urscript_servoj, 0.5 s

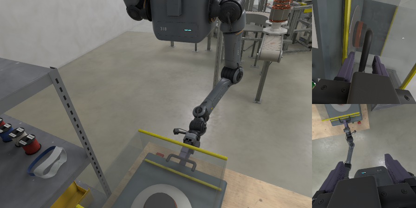R joints 157 2 -130 59 49 115 -87, 392 6 1809, 0 0 -100, 0 -100 0, 94. L joints -10 9 -24 79 26 16 104, 515 197 1051, 100 0 -7, 7 0 100, 44. Torso joints 730. Base. Camera 1025 413 1784, -68 -43 -60, -47 88 -10
servoj([2.7364, 0.0303, -2.2690, 1.0238, 0.8525, 2.0094, -1.5132]) # right
rq_move(0) # right
servoj([-0.1809, 0.1578, -0.4208, 1.3775, 0.4595, 0.2849, 1.8158]) # left
rq_move(136) # left
set_torso([0.730])
set_base([0.000, 0.000, 0.0000])

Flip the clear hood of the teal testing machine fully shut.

servoj([2.7360, 0.0302, -2.2676, 1.0223, 0.8505, 2.0112, -1.5142]) # right
servoj([-0.4013, 0.2254, -0.4541, 1.6151, 0.5277, 0.2842, 1.7873]) # left
rq_move(1) # left
set_base([0.000, 0.000, -0.0001])
